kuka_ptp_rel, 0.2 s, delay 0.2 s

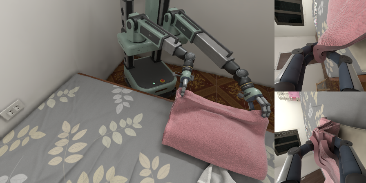R joints -18 81 80 115 59 84, 685 -162 192, 68 -60 -44, -33 28 -90, 9, tips 0 -12 144, 12 13 147, -12 15 146. L joints 3 80 272 69 -19 -73, 959 143 192, 93 -25 -27, -26 7 -96, 5, tips 0 15 147, 12 -8 148, -12 -6 147. Torso joints 301. Camera 1068 -612 775, -63 28 -73, 39 92 1

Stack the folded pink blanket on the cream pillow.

R: PTP_REL {A1 -1.60, A2 -1.78, A3 -2.7, A4 -2.93, A5 0.67, A6 3.47}
R: GRIP(0.0)
L: PTP_REL {A1 1.03, A2 -0.81, A3 -3.6, A4 3.62, A5 -1.63, A6 -4.19}
L: GRIP(0.0)
